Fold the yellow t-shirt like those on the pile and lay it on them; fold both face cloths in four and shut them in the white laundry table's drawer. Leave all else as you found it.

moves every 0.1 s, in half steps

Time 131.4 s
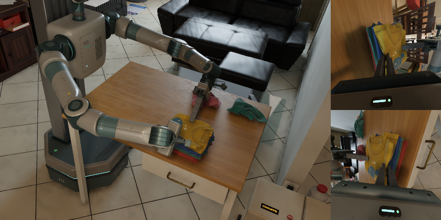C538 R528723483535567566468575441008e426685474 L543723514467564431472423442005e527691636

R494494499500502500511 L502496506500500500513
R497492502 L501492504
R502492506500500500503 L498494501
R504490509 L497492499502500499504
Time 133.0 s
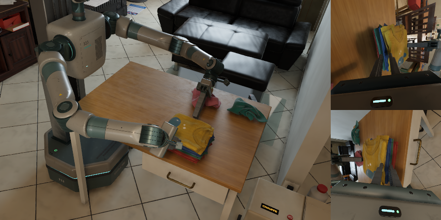C538 R524722475542570558459572444022e417685469 L548722522467565431472424442022e530690643

R485498479493514505500 L510498532503500498500
R484494480492512506500 L508494529505500497500
R485492481491510508500 L507490527508500497500
R486490483491510508500 L508488526509500496500
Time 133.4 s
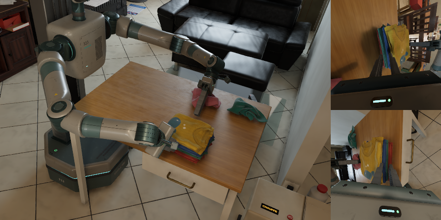C538 R522722472544573552452568445022e413683467 L550722526468567433471426440022e531689646

R489490484490510510500 L507486524509500496500
R487486485490510510500 L506482523509500496500
R488482486490510510500 L502478520509500496500
R486480487490510510500e499470498 L499476520509500496500
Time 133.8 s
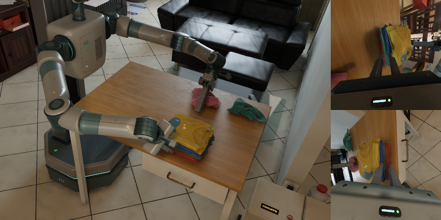C538 R520720469543578546446563444022e411680467 L551720530470571436469429436022e531686647

R488478489490510510500 L498474518509500496500
R489478491491510508500 L500472517508500494500
R491478494491508508500 L499470516508500494500
R492480496493508507500 L497474514
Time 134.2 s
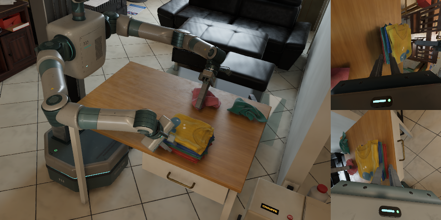C538 R518717467541582540440557444022e410675466 L551716532472575440468433433022e532681648

R494482499492506506508 L497476509506500498508
R496484501 L498482508
R497488502497504502500 L496486505504500499500
L498490504502500499500
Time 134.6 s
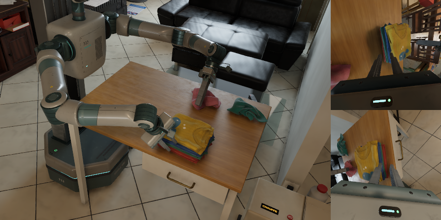C538 R518715466540584536437554444030e410673466 L551713533472577442467436431030e532678647

hold
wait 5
R499496503
R501496504
L498496504
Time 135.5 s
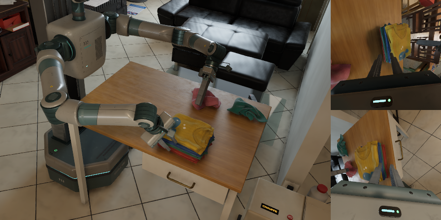C538 R518715466540585535436553445030e410673466 L551712533473577442467436431030e532678647

R499496506
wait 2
L499498503
hold
R498498501 L499498506
R498500497498500497500 L497496509503498501500
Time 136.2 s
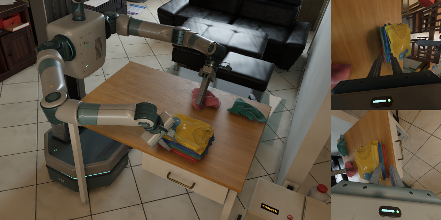C538 R518715467540585535436553445030e410673466 L551712533473577442467436431030e532678647

R494504492497500492500 L498494518506496501500
R490508485496502488500 L498492528510492500500
R487514477496502481500 L496490539513488501500
R481520469496504476500 L495488549516484501500
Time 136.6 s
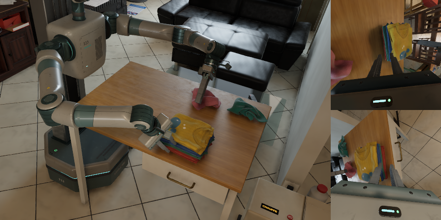C538 R517716464545583534439556444030e405675464 L550711537475579445470439427030e533676650

R477526460494504470500 L494486558521482502500
R477530455493504466500 L494484565524478503500
R478534454493504461500 L494482569527476503500
R478540457492506457500 L495484574529474504500
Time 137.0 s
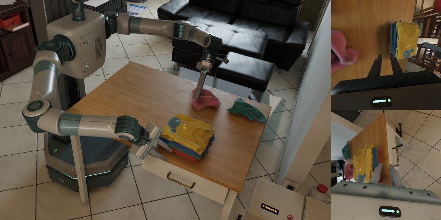C538 R514721457559575530448564443030e392681461 L550709546479585452479448417030e534671656

R481542462491506455500 L497484577529474504500
R486546469491506455500 L497490577531474503500
R490546478492506457503 L497492577529474504500
R495544486493508461500 L498496574528472502500
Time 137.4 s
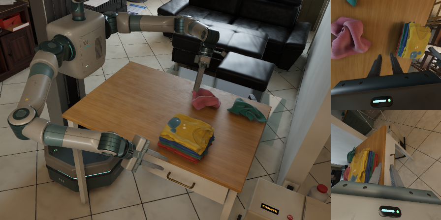C538 R511729452576560525463572441031e378690461 L549708557484592464493462408030e534665661

R502544492494512467497 L498496574527468501500e498464528
R508544494497516475500 L499498576526464499500
R514546493498518480500 L502498577525462497500
R520548491500518483500 L505498577523462499500
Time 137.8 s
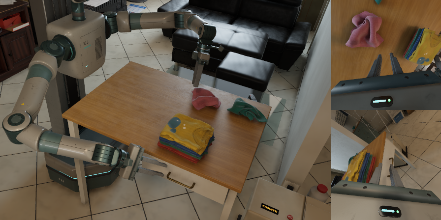C538 R512736450586547518470576442028e372697462 L549707569490596475511476404030e534659667

R528550491500518483500 L505500574522462497500
R534550489501518484500 L506502576522462497500
R536550489501518484500e524564517 L507504573522462497500
R535548491501518484500e525572522 L506504571522462497500
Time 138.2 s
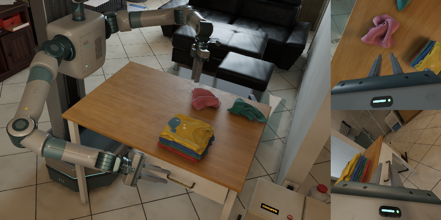C538 R517745448591539510472579445028e374704463 L550708580496599485531487406030e533656673

R531546496500518483500e521576524 L507504566522462497500
R526542499500518483500e517568525 L503506561524462496500
R519536504500516486500e514562524 L503508557520462498506
R516532509500512490500e512550521 L504512551516460499500
